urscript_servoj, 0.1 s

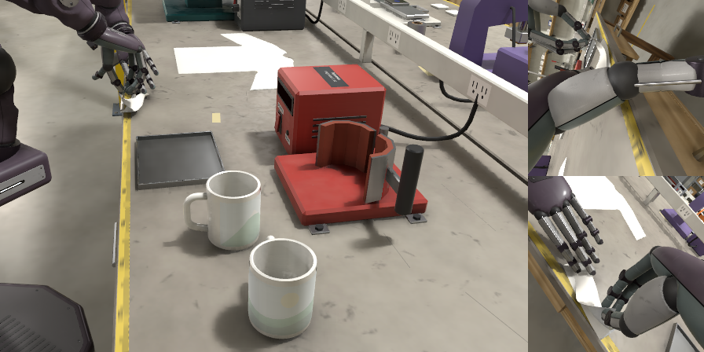R joints -84 44 -8 99 -11 18 17, 257 400 942, 2 5 -100, 34 94 6, 0, tips 15 33 140, 21 45 142, 4 43 141, -12 42 136, -27 45 121. L joints -10 -60 -65 123 -15 60 -113, 153 565 861, 44 19 -88, -66 73 -18, 114, tips 127 22 46, 23 -149 120, 5 -171 116, -18 -155 118, -41 -136 96. Torso joints 425. Camera 1119 -381 1366, -45 74 -50, 84 54 3
servoj([-1.4737, 0.7594, -0.1472, 1.7293, -0.1920, 0.3079, 0.2951]) # right
rq_move(255) # right
set_thumb([0.015, 0.033, 0.140]) # right
set_index([0.021, 0.045, 0.142]) # right
set_middle([0.004, 0.043, 0.141]) # right
set_ring([-0.012, 0.042, 0.136]) # right
set_little([-0.027, 0.045, 0.121]) # right
servoj([-0.1805, -1.0555, -1.1319, 2.1391, -0.2535, 1.0428, -1.9703]) # left
rq_move(0) # left
set_thumb([0.127, 0.022, 0.046]) # left
set_index([0.023, -0.149, 0.120]) # left
set_middle([0.005, -0.171, 0.116]) # left
set_ring([-0.018, -0.155, 0.118]) # left
set_little([-0.041, -0.136, 0.096]) # left
set_torso([0.425])

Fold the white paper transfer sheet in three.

servoj([-1.4716, 0.7572, -0.1459, 1.7339, -0.1929, 0.3012, 0.2904]) # right
set_thumb([0.016, 0.049, 0.136]) # right
set_index([0.019, 0.036, 0.138]) # right
set_middle([0.005, 0.039, 0.139]) # right
set_ring([-0.012, 0.043, 0.136]) # right
servoj([-0.1771, -1.0496, -1.1309, 2.1463, -0.2614, 1.0330, -1.9710]) # left
set_index([0.025, -0.146, 0.123]) # left
set_ring([-0.018, -0.159, 0.114]) # left
set_little([-0.041, -0.137, 0.095]) # left
